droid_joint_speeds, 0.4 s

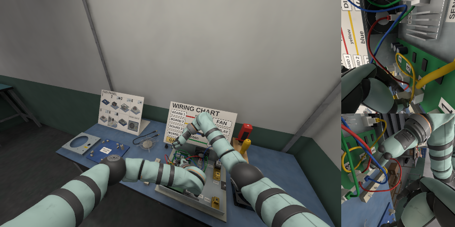R joints 59 10 -13 49 119 -118 -100, 550 -4 151, 31 61 -73, -88 47 2, 34, tips 12 7 104, 13 71 105, 5 36 62. L joints 68 9 -86 86 60 -128 102, 457 -4 70, 23 65 -72, -93 36 2, 3, tips 11 -28 104, 14 -50 104, 5 -38 53. Torso joints 296. Base. Camera 121 2 643, 82 3 -56, 3 -100 0

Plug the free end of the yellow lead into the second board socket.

[-0.01, 0.00, 0.00, 0.02, 0.00, 0.00, 0.01, 0.58, 0.000, 0.000, 0.000, 0.000, 0.000, 0.000, 0.000, 0.000, 0.000, 0.00, 0.01, 0.02, 0.03, 0.02, -0.05, 0.02, 1.00, 0.002, 0.013, 0.009, -0.003, -0.014, 0.011, 0.000, 0.000, 0.000, 0.000, 0.000, 0.000, 0.000]
